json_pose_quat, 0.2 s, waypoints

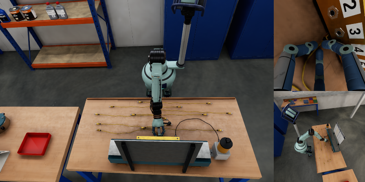R 621 -8 18, 71 7 -70, 43 -83 35, 11, tips 0 -13 146, 12 7 147, -12 7 147. Base. Camera 1204 -18 1310, -62 -11 -78, -6 99 -10
{"arm": {"position": [0.621, -0.008, 0.018], "rotation": [0.081, 0.879, 0.281, 0.376], "gripper": 0.011, "thumb": [0.000, -0.013, 0.146], "index": [0.012, 0.007, 0.147], "middle": [-0.012, 0.007, 0.147]}, "base": [0.000, 0.000, 0.000]}

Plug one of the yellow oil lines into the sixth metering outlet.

{"arm": {"position": [0.621, -0.008, 0.015], "rotation": [0.081, 0.880, 0.280, 0.375], "gripper": 0.004, "thumb": [0.000, -0.010, 0.147], "index": [0.009, 0.005, 0.147], "middle": [-0.008, 0.005, 0.147]}}
